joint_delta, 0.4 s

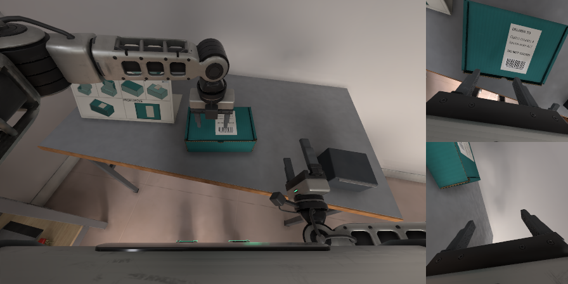R joints 25 63 -101 128 -75 -91 26, 332 -235 134, 100 -4 3, -3 0 100, 100. L joints 87 15 -97 93 81 -81 78, 434 2 147, 9 0 -100, -4 -100 0, 72. Torso joints 461. Base. Head 0 56. Camera 111 0 521, 56 0 -83, 0 -100 0

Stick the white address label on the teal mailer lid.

R500500500500500500500500 L523639506668483491501522 B500500500
